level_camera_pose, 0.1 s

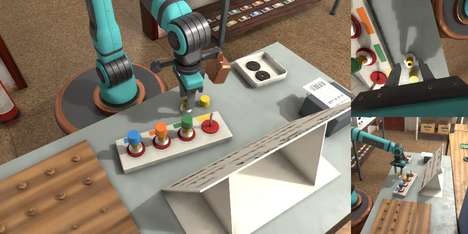R 28 620 594, 0 100 0, -34 0 94, 46. Camera 664, -1 76 65, 100 1 0
R507655399500600500466500594046

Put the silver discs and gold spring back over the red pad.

R507662399
